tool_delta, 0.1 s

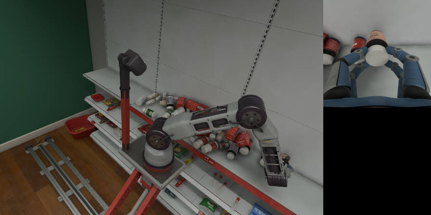R 748 844 750, 61 43 67, 74 0 -67, 38, tips 19 -27 146, 18 27 146, -18 24 146, -18 -25 146. Base. Camera 952, 5 56 83, 100 -9 0

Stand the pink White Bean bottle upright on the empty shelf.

R509499494503500497485t499526490i500463484m500466485r500533485
